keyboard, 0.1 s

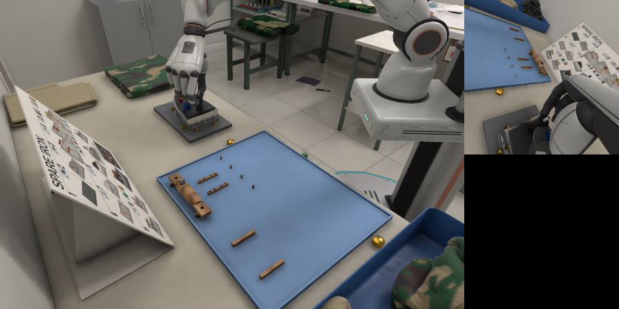R -118 453 858, 0 100 -1, -25 -1 -97, 11, tips 24 43 155, 26 87 156, 9 63 99, -14 59 88, -30 57 79. Base. Camera 551, -1 61 79, 100 2 0

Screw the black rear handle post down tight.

> z4 thumb -5 0 0 index 5 0 0
